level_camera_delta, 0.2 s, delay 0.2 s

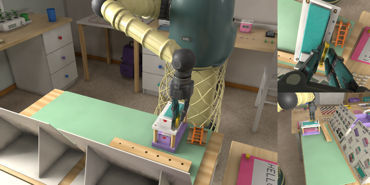R 160 609 833, 1 100 -1, 90 -1 -43, 18. Camera 774, 0 52 85, 100 1 0

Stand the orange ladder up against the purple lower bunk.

R519469518495498502533
